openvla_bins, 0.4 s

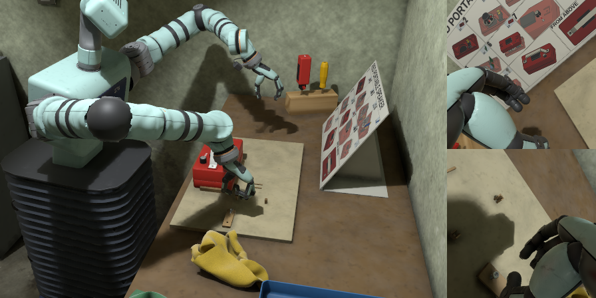R 30 129 1172, -25 87 42, 95 31 -7, 11, tips 14 23 91, 15 56 92, 5 37 62. L 146 -174 1470, 1 87 50, -100 -3 8, 41, tips 13 -12 105, 20 -66 105, 6 -66 105. Base. Camera 769, -1 -86 -50

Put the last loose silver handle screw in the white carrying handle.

125 141 133 128 128 128 34 128 128 128 128 128 128 128 128 128 128 128 128 128 128 128 130 128 128 128 128 128 128 128 128 128 128 128 128
